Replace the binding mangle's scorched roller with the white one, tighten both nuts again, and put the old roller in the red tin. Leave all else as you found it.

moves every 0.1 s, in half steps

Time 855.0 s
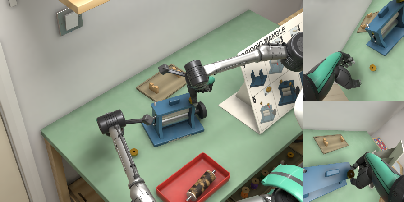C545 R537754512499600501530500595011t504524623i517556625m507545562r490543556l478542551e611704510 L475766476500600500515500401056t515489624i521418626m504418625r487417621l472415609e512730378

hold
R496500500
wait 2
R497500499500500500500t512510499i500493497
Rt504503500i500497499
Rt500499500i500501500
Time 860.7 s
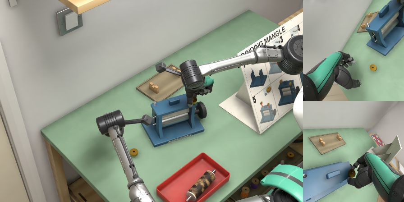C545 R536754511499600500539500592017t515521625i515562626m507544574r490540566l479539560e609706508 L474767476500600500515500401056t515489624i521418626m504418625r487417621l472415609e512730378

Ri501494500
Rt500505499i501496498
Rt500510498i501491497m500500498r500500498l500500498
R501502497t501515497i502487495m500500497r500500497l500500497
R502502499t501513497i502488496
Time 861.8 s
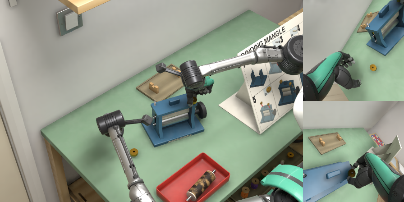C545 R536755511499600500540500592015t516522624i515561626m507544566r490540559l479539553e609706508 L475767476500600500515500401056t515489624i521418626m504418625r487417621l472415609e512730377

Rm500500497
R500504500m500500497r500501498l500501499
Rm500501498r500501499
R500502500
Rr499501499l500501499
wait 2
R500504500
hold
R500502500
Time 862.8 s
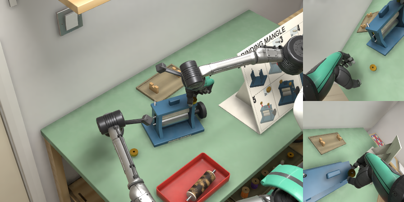C545 R536755511499600500540500592015t516523624i515561626m507545563r490542556l478541551e609706508 L475767476500600500515500401056t515489624i521418626m504418625r487417621l472415609e512730377

R500502500499500498500
hold
R500504500
hold
hold
R500502500500504500500
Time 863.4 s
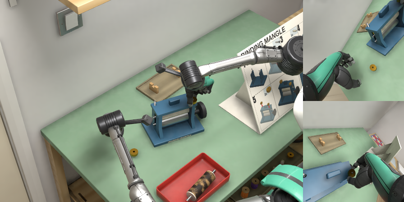C545 R536755511500600500540500592015t516523624i516561626m507545563r490542556l478541551e609706507 L475767476500600500515500401056t515489624i521418626m504418625r487417621l472415609e512730377

R500502500500512500500
R500504500500518500500
R500504500500520500500
R500502500498520501500
R502504499498522501500
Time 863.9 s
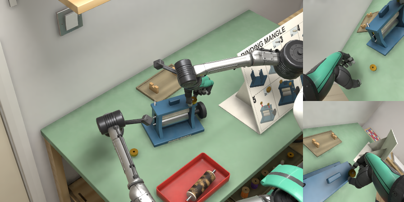C545 R536755511500600500554500584015t513523624i516561626m507545563r490542556l478541551e606707505 L474767476500600500515500401056t515489624i521418626m504418625r487417621l472415609e512730377

R502504499500522500500t505513497r500501499l500501500
R499502498500522500500
R499502498500520500500
R498502501500520500500
R498502501500522500500t509513498
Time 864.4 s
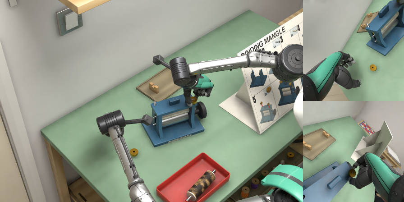C545 R536755511500600500569500573014t510523624i516560626m507545563r490543556l478542551e603706499 L475766476500600500515500401056t515489624i521418626m504418625r487417621l472415609e512730378

R500502500500522500500
R500502500500520500500
R498502501500514500500t512513498
R498502501502510499500
R501504502503508501500
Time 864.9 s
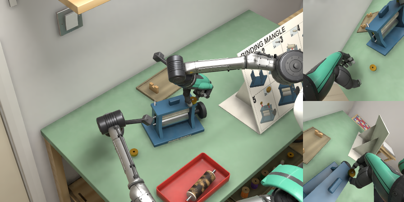C545 R537755510500600500577500564014t509524624i516560626m507545563r490543556l478542551e601706493 L475766476500600500515500401056t515489624i521418626m504418625r487417621l472415609e512730377

R500504500501508502500
R498502501500510500500
R498502501500510500500
R500502500502508499500
R501502502502508499500
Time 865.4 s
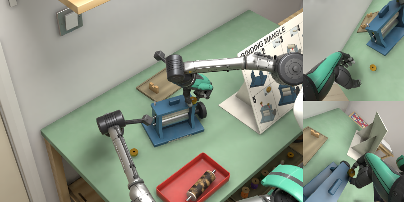C545 R537755510500600499581500559014t509524624i516560625m507545563r490543556l478542551e600705492 L475766476500600500515500401056t515489624i521418626m504418625r487417621l472415609e512730377

R498504501503508501500
hold
R499504503
R499504503500502500500
hold
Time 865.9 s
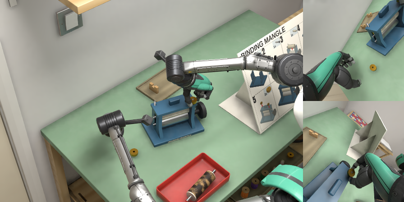C545 R537755510500600500582500557013t509524624i516560625m507545563r490543556l478542551e600705491 L475766476500600500515500401056t515489624i521418626m504418625r487417621l472415609e512730377

R498500501500500500500t506506499i500494498
Rt500499500i500499500
Ri500501500
Rt500498500i500502500
Rt501498500i500502500
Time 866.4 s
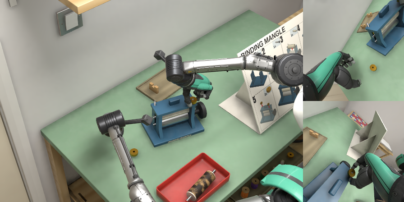C545 R537755510500600500582500557016t508522624i516562626m507545563r490543556l478542551e600705491 L474767476500600500515500401056t515489624i521418626m504418625r487417621l472415609e512730378

Rt501497500i500502500
Rt504494501i500509500m500498503r500499504l500498503
Rt506495501i499508500m500499503l500499503
Rt507496501m499498508r500498507l501498505
Rt508497500m499499507r500500504l501500503
Rt509498500m499500506r500501503l500500503
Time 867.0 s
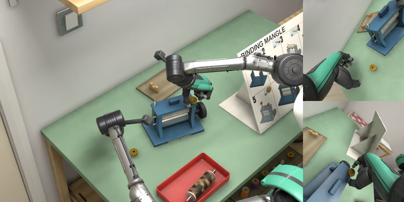C545 R537755510500600500582500557024t511518624i515571626m506543570r490541562l478540556e600705491 L475766476500600500515500401056t515489624i521418626m504418625r487417621l472415609e512730377

Rt509499500m500500502r500500502l500500502
R499500503t510499501m500500502r500500502
Rt510500501m500501502l500500501
Rr500499501l500500501
Rt510500500r500499501
Rt511500500r500499501l501499502
Rt511501500l501499501
hold
Rt512501500
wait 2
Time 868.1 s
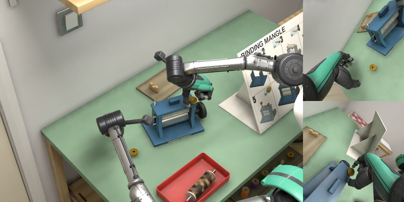C545 R537755509500600499581500558024t513518624i515571626m506544574r490540566l479539559e600705491 L475766476500600500515500401056t515489624i521418626m504418625r487417621l472415609e512730377

Rt512501500
Rt513502500
R498498508e499496491
hold
Rt513502500
hold
Rt514502500
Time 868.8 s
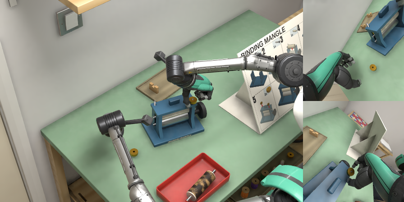C545 R537755509500600499581500558024t514518624i515571626m506544574r490540566l479539559e600704490 L475766476500600500515500401056t515489624i521418626m504418625r487417621l472415609e512731377

R498498508503500501500
R495498510503484501500
R494500513501468502500
R501500502500506500500t514502500
hold
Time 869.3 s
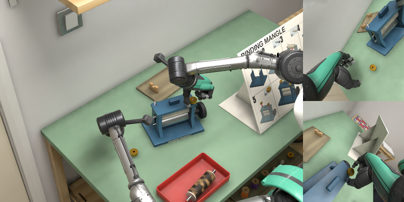C545 R538755509501600499579500562024t517518625i515571626m506544574r490540566l479539559e602702491 L475766476500600500515500401056t515489624i521418626m504418625r487417621l472415609e512730377

Rt512503499
hold
Rt511502499
R498502508501504502500
R500502507501518502500t510502499e489510486
R503502508501524502500
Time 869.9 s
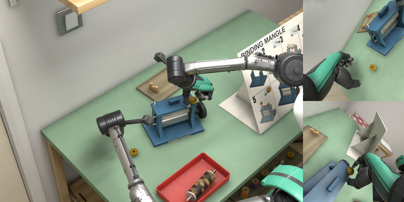C545 R538755509501600498582500558024t516518624i515571626m506544574r490540566l479539559e600704489 L475766476500600500515500401056t515489624i521418626m504418625r487417621l472415609e512731377

R500502507503516501500
Rt510503500
hold
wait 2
R500502507t503506500i500493499
R500502504t501506500
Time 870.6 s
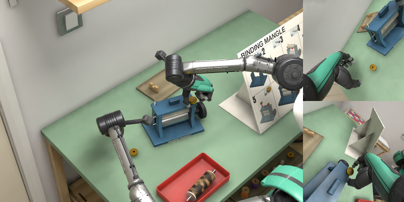C545 R538755508500600499585500553024t515518624i515570626m506544574r490540566l479539559e600704488 L475766476500600500515500401056t515489624i521418626m504418625r487417621l472415609e512731377

R502502503t500506500i500494500
R502500503500502500500t501506500i500496500
R503500501t502506500i500496500
R503500501500500500500t502506500i500495500
Rt502506500i500496500
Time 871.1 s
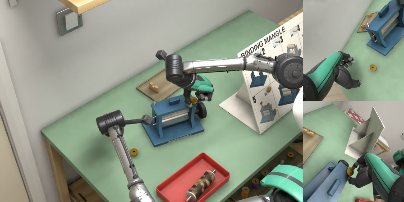C545 R538755509500600499585500552014t513523625i515562625m506544574r490540566l479539559e600704489 L474767476500600500515500401056t515489624i521418626m504418625r487417621l472415609e512731378

Rt502506500i501495500
Rt502501500i501495500
Rt502507499i501496499
R500502500t503518495i502486494m500500498r500500498l500500498
Rt504528491i504477489m500500497r500500497
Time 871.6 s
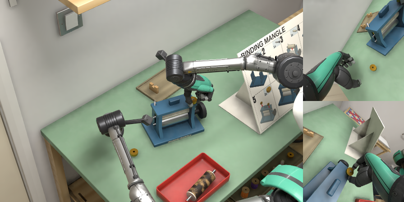C545 R538755508500600499585500552007t513529624i516557625m506544573r490540565l479539558e600704489 L475767476500600500515500401056t515489624i521418626m504418625r487417621l472415609e512731377

Rt504530489i505475487m500500497l501500497
R498500504t506526490i505475488m500500497r500500497
R498502504m500500497r500500497l501501498
R497502502t508515494m500500497l500500498
R498504501t508511496i504480490m500500497r500500497l500500498
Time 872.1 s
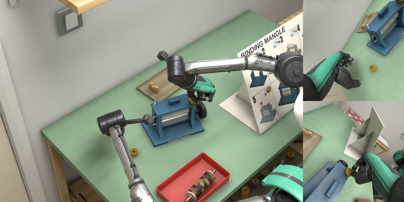C545 R539755508500600499585500552000t511549617i517549622m506544568r490540561l479539555e600703489 L475766476500600500515500401056t515489624i521418626m504418625r487417621l472415609e512731378

Ri504481490m500500497l500500498
R494504499t506509497i504481490m500500497r500501497l500501498
R496506498t504488507i499509503m500499507r500500507l500500506
R499504498t504491507
Rt504493505m500500507
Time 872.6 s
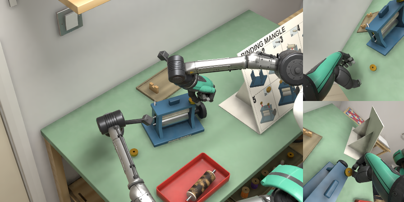C545 R540755508500600499585500552000t510546622i517553624m506543573r490540565l479539559e601702490 L475766476500600500515500401056t515489624i521418626m504418625r487417621l472415609e512731377

Rt505497503i499506502
Rt505502500i501493498m500500499r500500499l500500499
R497504499t505503499i501490497m500500497r500500497l500500498
R498500501t505504498i501490497l500500497
Rt504501499i500494498m500500497r500501498
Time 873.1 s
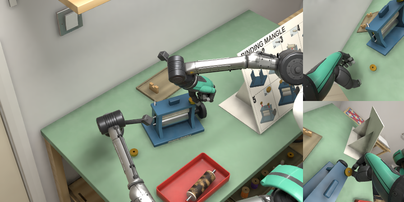C545 R540755508500600499585500552000t511546622i517553625m506543571r490540563l479540557e601702490 L475767476500600500515500401056t515489624i521418626m504418625r487417621l472415609e512731377

Rt504501500
Ri501495498m500500499
hold
R500500500i501496499
Rt504495501i500502500m500500501r500500501l500500501
Rt504484502i499512501m500500502r500500502l500500502
Rt503477502i498518501m500500504
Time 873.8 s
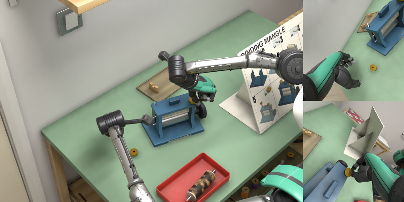C545 R540755508500600499585500552000t512544622i517556625m506543571r490541564l478539557e602701490 L475766476500600500515500401056t515489624i521418626m504418625r487417621l472415609e512731378

Rt503475502i498516500m500500502r500500502l500500502
Rt504474502i499509500m500500502
Rt506474502r500499501
Rt506483501
Rt501500501
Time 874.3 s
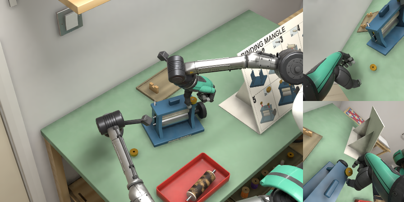C545 R539756508500600499585500552029t516513624i515572625m506543574r490540566l478539559e601701490 L474767476500600500515500401056t515489624i521418626m504418625r487417621l472415609e512731377

Rt499507501
Rt499510500
Rt499508500
Rt500503500
hold
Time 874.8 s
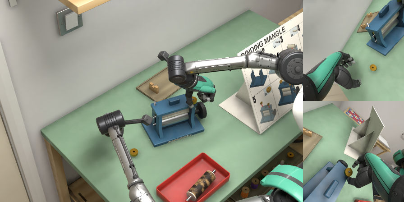C545 R540755508500600499585500552021t515522625i515572625m506543574r490540566l478539559e602701490 L474767476500600500515500401056t515489624i521418626m504418625r487417621l472415609e512731377

hold
hold
hold
Rt500500499
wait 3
R500496500t500499501
R500494500i500501500
R502492499502498499500e501502506
R502492499t500499500i500501500
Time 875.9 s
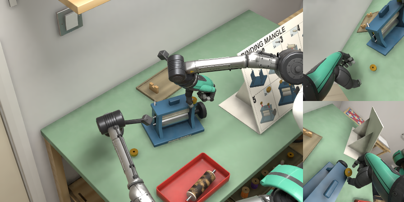C545 R540755508500600499585500552022t515521625i515572626m506543574r490540566l478539559e602701490 L474767476500600500515500401056t515489624i521418626m504418625r487417621l472415609e512731377

R502494499500498500500
R501496497500496500500t500498500i500501500
R501492497501494502500
R500490500501494502500i500502500
R501488502500492500500e504498507
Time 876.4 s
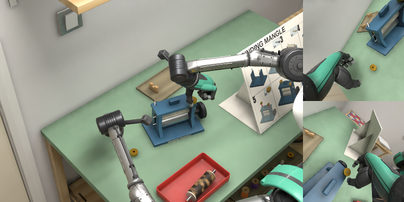C545 R540753508500600500583500556024t515519625i515574626m506543574r490540566l478539559e603700491 L474767476500600500515500401056t515489624i521418626m504418625r487417621l472415609e512730377

R500490500500490500500t501498500i500502500
R498490501500488500500
R498486501500484500500t500498500i500501500e507490507
R499488498500480500500t500498500i500502500e508494516
R498490501500478500500
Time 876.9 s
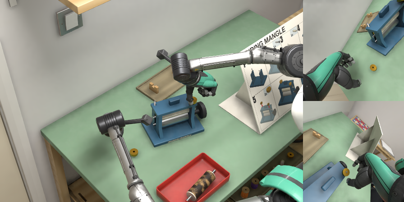C545 R539750508500600500575500566028t515517625i515576626m506543574r490540566l478539559e604699493 L474767476500600500515500401056t515489624i521418626m504418625r487417621l472415609e512731378

R497490502500476500500t500498500i500502500e510496520
R497492502500474500500t500498500i500502500e510500524
R497492502500472500500t500497500i500502500e513500525
R497494502500472500500e513500525
R498496501500472500500t500497500i500503500e512502528
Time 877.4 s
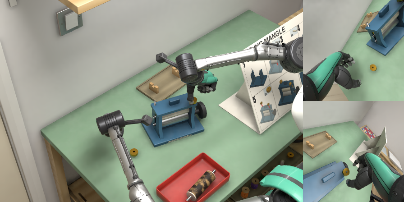C545 R538748509500600500557500582032t515514625i515579626m506543574r490540566l478539559e608698499 L474767476500600500515500401056t515489624i521418626m504418625r487417621l472415609e512731378

R500494500500470500500e513502529
R500498500500468500500t500497500i500503500e515506531
R497498502500468500500e516508530
R495498503501468502500t500497500i500503500e516508530
R497500502500466500500
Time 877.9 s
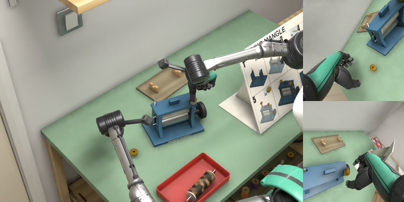C545 R537747509500600500531500595038t515510625i515583626m506543574r490540566l478539559e612699507 L474767476500600500515500401056t515489624i521418626m504418625r487417621l472415609e512731378

R497496502500464500500t500497500i500503500e525484517
R498496501500464500500t500497500i500503500
R498496501500464500500t500497500i500503500e527480514
R498498501500464500500t500496500i500503500
R498500501500466500500
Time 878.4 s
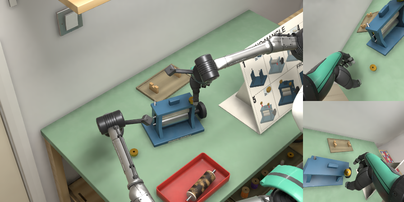C545 R537747510501600500498500600045t515506625i515588626m506543574r490540566l478539559e618696511 L474767476500600500515500401056t515489624i521418626m504418625r487417621l472415609e512731378

R498496501498466501500t500497500i500503500
R498498501498468501500
R500500500500468500500t500497500i500503500
R500500500500468500500
R498500501500468500500t500497500i500503500
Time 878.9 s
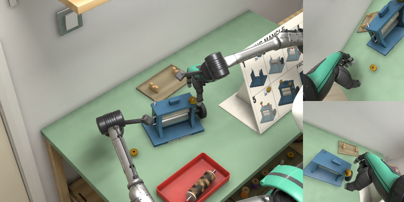C545 R536747510500600500468500595051t515502625i515592626m506543574r490540566l478539559e624695517 L474767476500600500515500401056t515489624i521418626m504418625r487417621l472415609e512731377

R498500501500470500500i500502500
R500498500501470502500t500498500i500502500
R502498499500470500500
R500500500498472501500t500498500i500502500
R498500501498474501500
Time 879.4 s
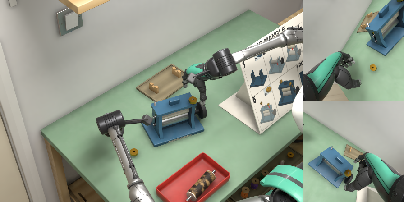C545 R536747510500600500444500583055t515499625i515595626m506543574r490540566l478539559e629697522 L474767476500600500515500401056t515489624i521418626m504418625r487417621l472415609e512731378

R500500500500474500500t500498500i500502500
R501500502500476500500
R500500500500476500500t500499500i500501500
R500498500500476500500
R500498500500478500500t500499500i500501500
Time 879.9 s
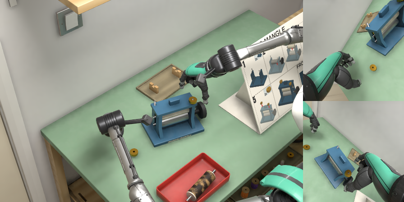C545 R536747510500600501426500568059t515497625i515597626m506543574r490540566l478539559e633699526 L474767476500600500515500401056t515489624i521418626m504418625r487417621l472415609e512731378

R501500502498480501500
R502502499498482501500t500499500i500501500
R502500499500484500500t500499500i500501500
R502500499500484500500t500499500
R500500500500484500500
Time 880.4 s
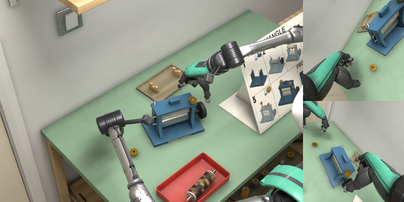C545 R536747510500600500416500555061t515495625i515599625m506543574r490540566l478539559e636701528 L474767476500600500515500401056t515489624i521418626m504418625r487417621l472415609e512731378

R501500502500488500500
R501500502500492500500
hold
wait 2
Ri501501500m500500501
Rt500498500i503502500m499501512
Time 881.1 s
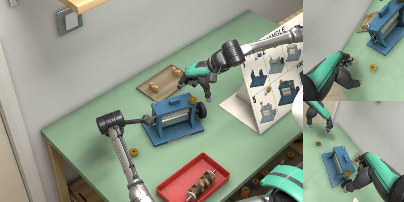C545 R536747510500600500413500549062t515495625i515599625m506543574r490540566l478539559e637702529 L474767476500600500515500401056t515489624i521418626m504418625r487417621l472415609e512731378

Rt500496499i506504499m498511532
Rt501494499i507505499m499540546
Ri506505499m501559536
Rm502549516
Rm502527502
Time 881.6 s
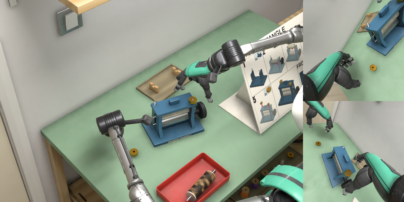C545 R536747510500600500413500549096t516489623i524606624m506598626r490540566l478539559e637702529 L474767476500600500515500401056t515489624i521418626m504418625r487417621l472415609e512731378

hold
hold
Rt499503501i500499500m500499500
Rt499510501i500494501m500494500
Rt500515501i500489501m500488500
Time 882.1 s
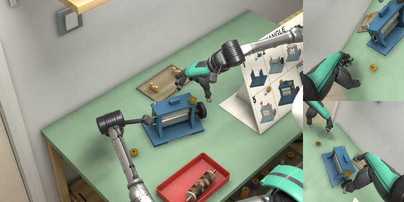C545 R536747510500600500413500549090t515495625i524599626m506602625r490540566l478539559e637702529 L474767476500600500515500401056t515489624i521418626m504418625r487417621l472415609e512731378

Rt500512500i500491500m500488500
Rt500503500m500489500
Rt500502500i500500499m500495500
Rt500502500i500497499m500497500
R501500497t500508500i500492500m500493500
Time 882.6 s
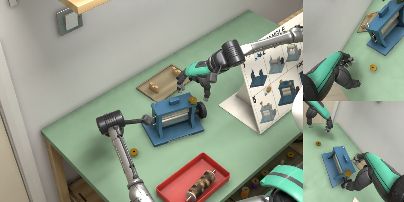C545 R536747510500600500413500549071t515504624i524590625m506590625r490540566l478539559e637702529 L474767476500600500515500401056t515489624i521418626m504418625r487417621l472415609e512731378

R499502498t500511500i500489500m500489500
R499506498t500511500i500488500m500488500
R500508500t500510500i500489500m500495500e502496499
R502510499t500509500i500495500m500495500
R502510499t500502500i500495500m500495500
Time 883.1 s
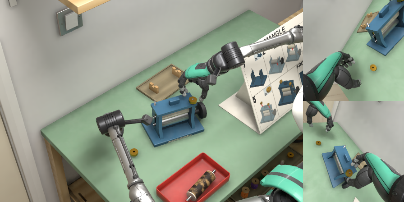C545 R536749510500600500413500549041t515520625i524575626m506577625r490540566l478539559e637702529 L474767476500600500515500401056t515489624i521418626m504418625r487417621l472415609e512731377

R500512500t500503500i500496500m500495500
R498512501t500500499i500499500m500499500 L500500500
R499512498t501516497i499493499m500493498r500500499l501500499
R501510497t500501500i500499500m500499500r500500501l501500500
R502510499t501517496i499490498m500491497r500500499l500500499
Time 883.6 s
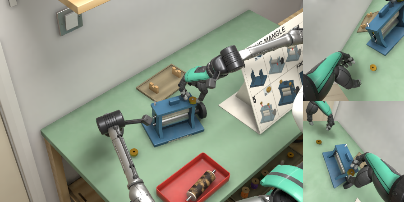C545 R535752510500600500413500549028t516527623i523569625m506570625r490540566l479539559e637703529 L474767476500600500515500401056t515489624i521418626m504418625r487417621l472415609e512731378

R501508502t499494501i501502500m500501501r500500501l500500501
R501506502
R500500500t499492502
R499496498t500497501
hold
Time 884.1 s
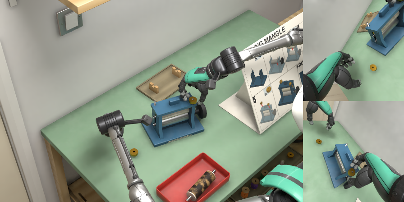C545 R535753510500600500413500549034t515521625i524571625m506570625r490540566l479539560e637703530 L474767476500600500515500401056t515489624i521418626m504418625r487417621l472415609e512731378

Rt500501500
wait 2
Rt500506500i500497501m500495500
Ri500496501
R502498499t500506500i500495500m500495500
Ri500493500m500495500
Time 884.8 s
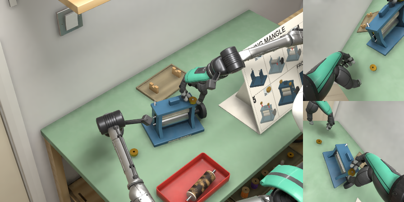C545 R536753510500600500413500549025t515527625i524567626m506566626r490540566l479539560e637703529 L474767476500600500515500401056t515489624i521418626m504418625r487417621l472415609e512731377

Rt500500499i500493500m500499500
Ri500494499
Rt501515496i499494498m500493497r500500499l500500499
Rt503530490i497488495m499486494r500500497l500500497
Rt504537485i497484493m499483492
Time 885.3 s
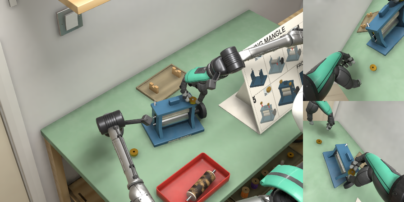C545 R536753510500600500413500549019t516530624i524563626m506564625r490540564l479539558e637703529 L474767476500600500515500401056t515489624i521418626m504418625r487417621l472415609e512731377

Rt503530489i497486495m499485494r500500497l501500497
Rt502532486i497483493m499483492r500500497l501501498
Rt502535484i497482493m499481491r500500497l501501498
Rt501530487i498484494m500484493r500500497l500500498
Rt501531487m500483493r500500497l500500498
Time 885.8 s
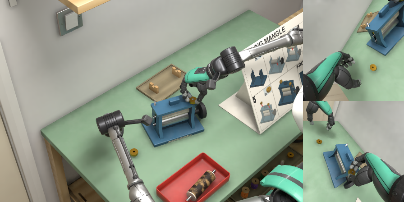C545 R536753509500600500413500549017t517531624i524563625m505564625r490540560l479540554e637703529 L474767476500600500515500401056t515489624i521418626m504418625r487417621l472415609e512731377

Rt501534484i497482493m500481491l500500498
Rt502538481i497480492m500479490r500501497l500501498
Rl500501498
hold
Rt501538481r499501499l500501499
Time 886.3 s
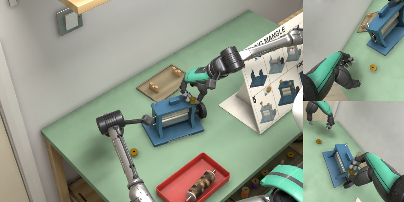C545 R536753510500600500413500549017t517531624i526562625m509564626r490541557l479541551e637703529 L474767476500600500515500401056t515489624i521418626m504418625r487417621l472415609e512731378

hold
hold
R500500500500504500500m496479489r500502499
R500500500500508500500
R501500502500510500500
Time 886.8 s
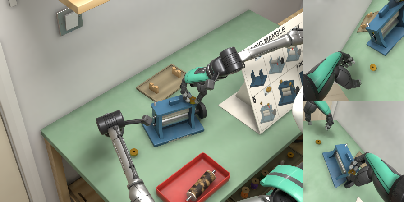C545 R535752509500600500415500552007t516538622i525555623m504564625r490543556l478542551e636703529 L474767476500600500515500401056t515489624i521418626m504418625r487417621l472415609e512731377

R501502506501510502500t503536482i495484493m500478488
R503506508500512500500t504533482i496487494m502478489
R504506507500512500500
R504508507502512499500
R504508507501512497500
